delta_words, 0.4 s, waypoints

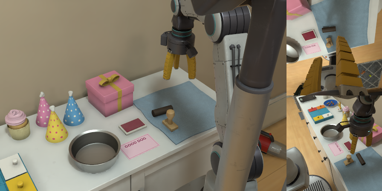R 127 601 996, 0 100 0, 83 0 56, 73. Camera 810, 1 57 82, 100 -1 0

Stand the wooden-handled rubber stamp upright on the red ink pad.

R left 21 down 118 near 36 close 6
